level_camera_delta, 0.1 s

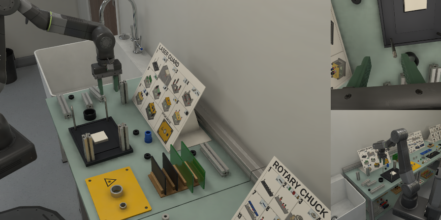R -240 872 1409, 0 100 -1, -92 -1 -40, 50. Base. Camera 1923, -1 57 82, 100 1 0

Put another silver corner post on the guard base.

R508502545501500500500 B500500500
